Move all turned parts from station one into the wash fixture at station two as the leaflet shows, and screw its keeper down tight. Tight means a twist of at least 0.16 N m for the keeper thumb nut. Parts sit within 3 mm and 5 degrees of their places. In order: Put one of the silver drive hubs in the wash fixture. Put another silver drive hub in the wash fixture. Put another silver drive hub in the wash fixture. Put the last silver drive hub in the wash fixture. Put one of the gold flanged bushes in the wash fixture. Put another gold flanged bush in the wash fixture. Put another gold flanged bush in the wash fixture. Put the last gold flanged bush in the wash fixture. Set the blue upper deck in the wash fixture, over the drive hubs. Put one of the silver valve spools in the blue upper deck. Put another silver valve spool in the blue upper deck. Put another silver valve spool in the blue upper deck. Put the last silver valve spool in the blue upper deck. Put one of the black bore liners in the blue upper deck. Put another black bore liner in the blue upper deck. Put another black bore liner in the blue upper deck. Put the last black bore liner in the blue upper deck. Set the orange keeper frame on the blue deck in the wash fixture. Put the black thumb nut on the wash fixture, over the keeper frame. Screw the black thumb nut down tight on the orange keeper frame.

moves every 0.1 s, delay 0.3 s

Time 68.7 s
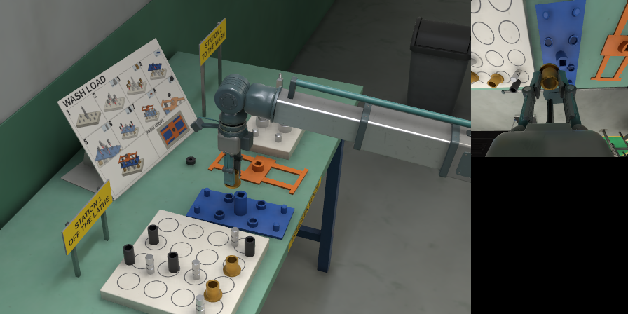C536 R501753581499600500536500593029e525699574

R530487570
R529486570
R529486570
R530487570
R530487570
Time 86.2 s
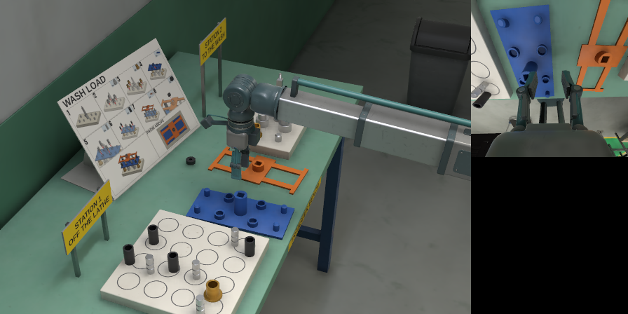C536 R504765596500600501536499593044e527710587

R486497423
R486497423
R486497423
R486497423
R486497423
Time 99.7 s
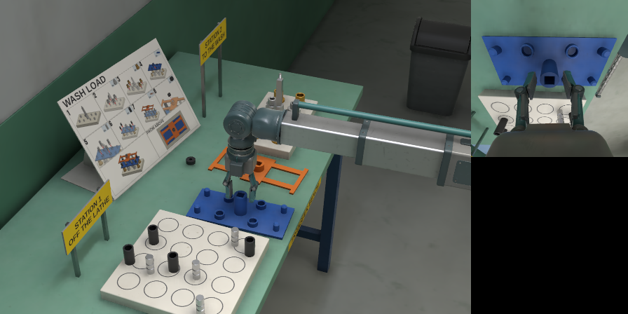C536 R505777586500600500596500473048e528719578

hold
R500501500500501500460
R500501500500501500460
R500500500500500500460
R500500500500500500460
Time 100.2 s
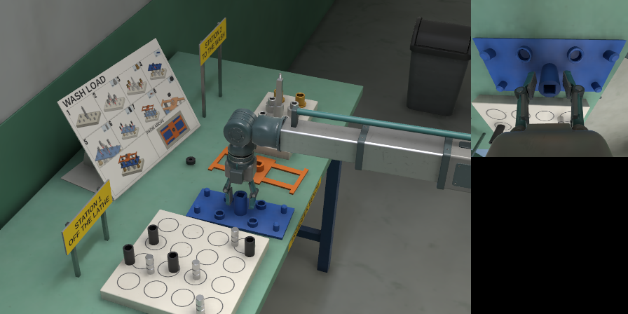C536 R505781586500600500596500473048e528724578

R500500500500500500465
hold
R500498500
R500492500
R500482500
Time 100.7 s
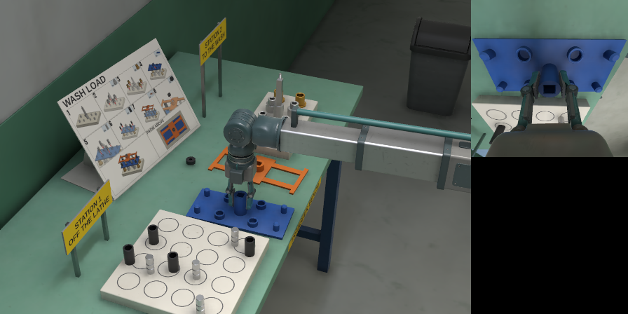C536 R505782586500600500596500472033e528724578

R500469500
R500461500
R500462500
R500470500
R501481499
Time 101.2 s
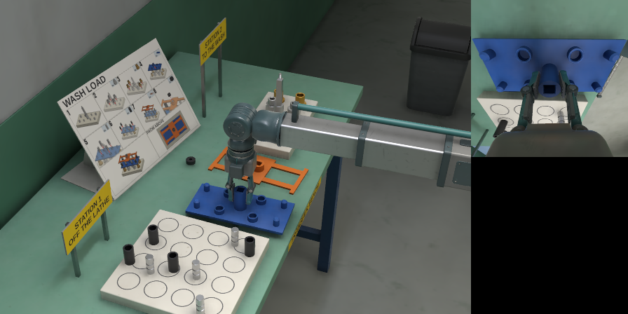C536 R505777586500600500596500472033e528720578

hold
hold
R500498500
hold
hold
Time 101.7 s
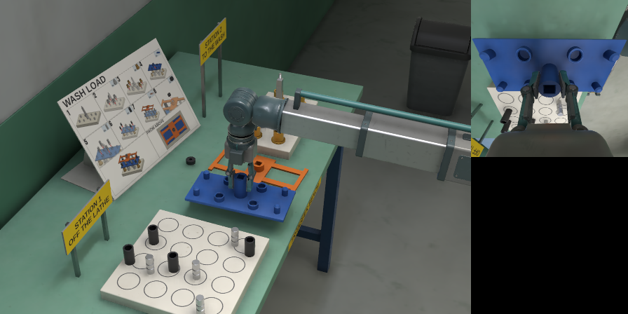C536 R505767586500600500596500472033e528711578

R500490502
R501480504500499500500
R504468513500496500500
R508461523500492500500
R511459535500486500500
R514462545500480500500
R515468551500476500500
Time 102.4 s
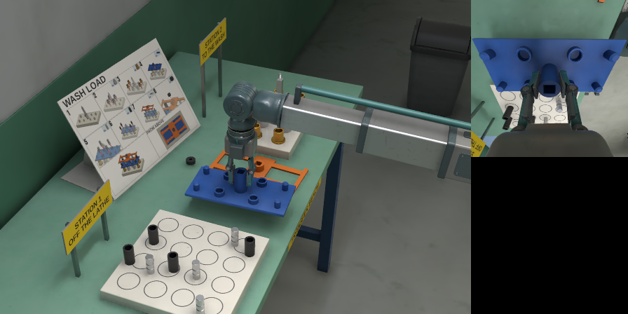C536 R505762587500600500596500473033e529707579

R517473555500475500500
R517476556500474500500
R518477558500474500500
R518479558500474500500
R518479558500474500500
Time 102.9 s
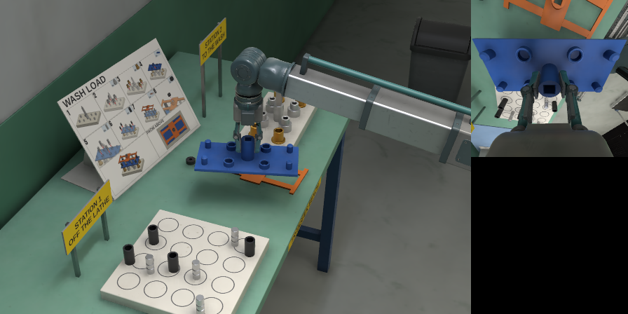C536 R510748604500600500600500499033e533695594

R518479558500474500500
R518479558501474500500
R518479558501474500500
R517479558501474500500
R517479558500474500500
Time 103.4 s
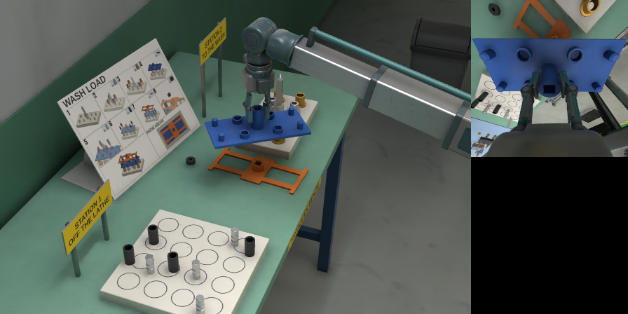C536 R516740627500600499594500534033e538687615

R518479558500474500500
R518479558500474500500
R518479557501474500500
R518480558501475500500
R518481558501475500500
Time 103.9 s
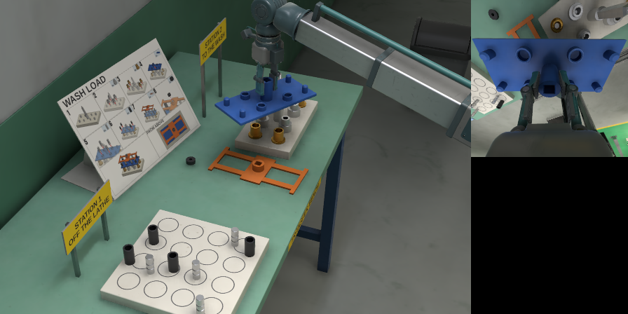C536 R523732650500600500576500565033e543680635

R518486558500475500500
R517493557500475500500
R515506549500481500500
R511517538500487500500
R508522524
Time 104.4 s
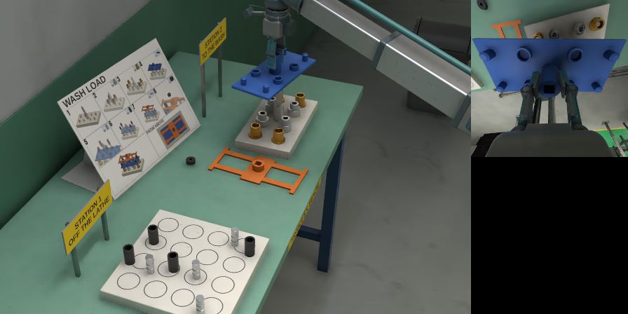C536 R530725673500600500549500587033e548673656

R504521512
R502514505
hold
hold
hold
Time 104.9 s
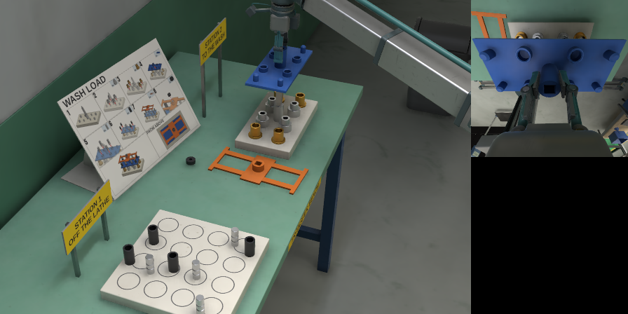C536 R534730687500600499532501595033e551678670

hold
R500503500
R500507500
R500512499
R500515499
R500514499
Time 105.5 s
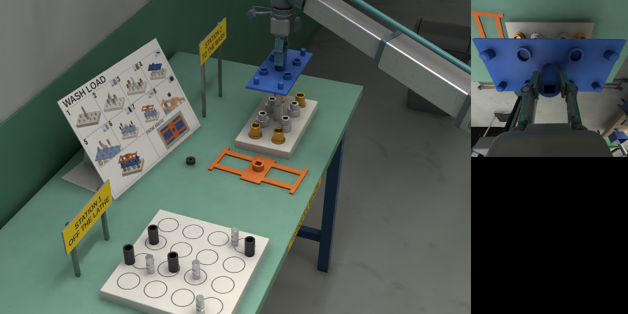C536 R534732688500600500532500595033e551680670

R500512500
R500509500
R500509500
R500516500
R500524500
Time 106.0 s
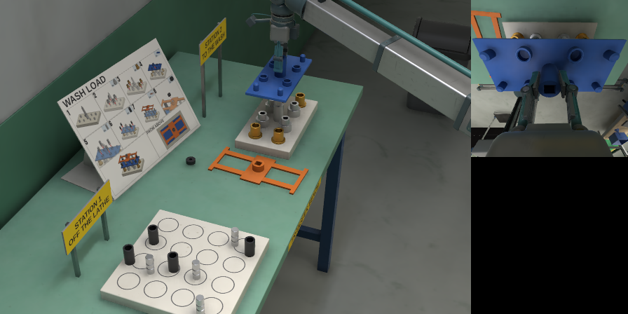C536 R534738687500600500532500595033e551685670

R500530500
R500533500
R500533500
R500532500
R500529500
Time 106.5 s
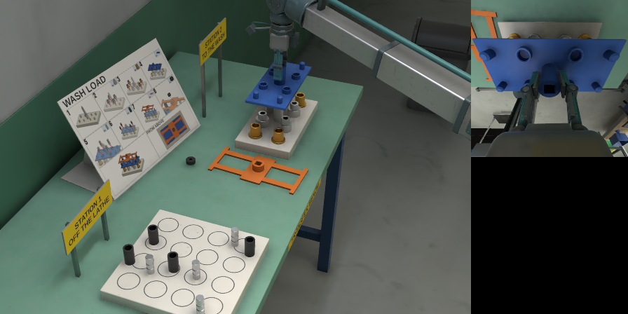C536 R534745687500600499532501595033e551691670

R500524500
R500517500
R500511500
R500505500
hold
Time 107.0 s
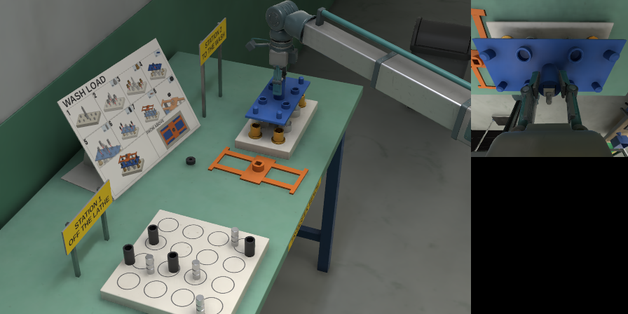C536 R534757687500600500532500595033e551702670

hold
hold
hold
R500501500500500500510
hold
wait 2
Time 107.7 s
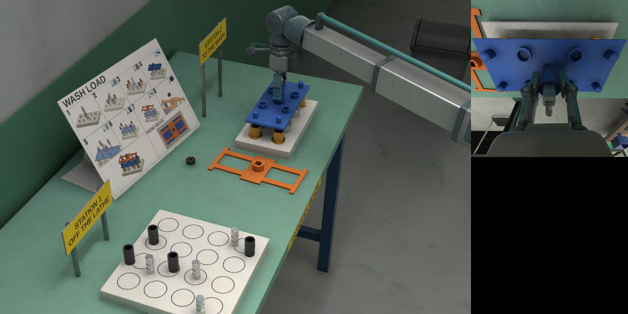C536 R534760687500600500532500595033e551705670

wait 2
R500495500
R500487500
R500472500
R500457499
R499447494
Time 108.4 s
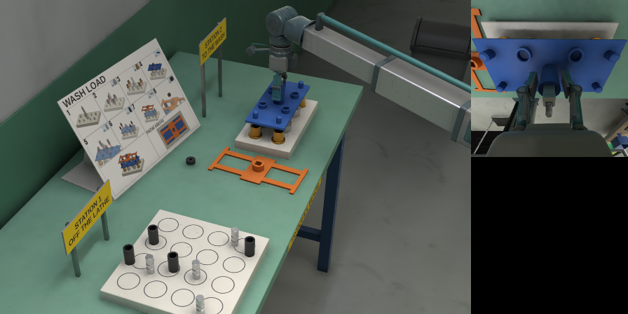C536 R534760687500600500532500595043e551705670

R497446485
R493453472
R489466458
R486481445
R484495436500501500500
